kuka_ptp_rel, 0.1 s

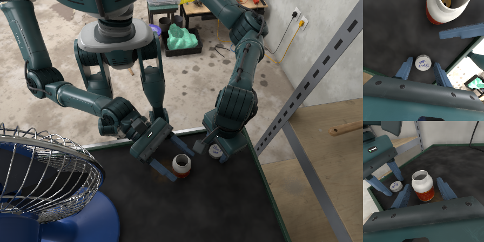R joints 38 -1 -49 80 -164 34 12, 590 148 995, 69 65 -31, 69 -73 0, 66. L joints 67 35 -59 74 67 -101 140, 558 255 978, 0 0 -100, -95 -32 0, 54. Torso joints 455. Camera 787 93 1531, -51 13 -85, 20 98 3

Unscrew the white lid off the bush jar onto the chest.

R: PTP_REL {A1 -2.26, A2 1.00, A3 1.54, A4 4.09, A5 0.11, A6 2.13, A7 -1.46}
L: PTP_REL {A1 1.21, A2 0.22, A3 0.52, A4 0.97, A5 0.77, A6 -1.81, A7 0.70}
